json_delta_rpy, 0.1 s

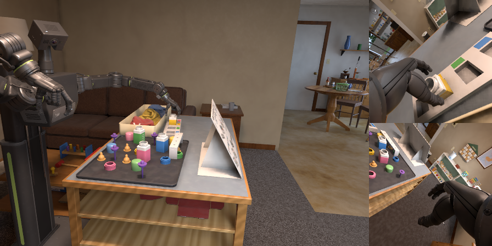R 384 -472 333, 0 0 -100, 96 29 0, 56, tips 13 5 105, 20 74 105, 5 74 105, -9 34 55, -18 33 50. L 587 495 102, 0 1 -100, -100 -9 0, 67, tips 12 1 105, 20 -79 105, 6 -79 105, -8 -34 55, -18 -33 50. Base. Camera 839 -1154 521, -10 96 -27, 99 11 4

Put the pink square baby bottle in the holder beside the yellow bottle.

{"left": {"position": {"x": -2.2, "y": -22.2, "z": 3.9}, "rotation": {"roll": 0.0, "pitch": 0.0, "yaw": -0.8}}}
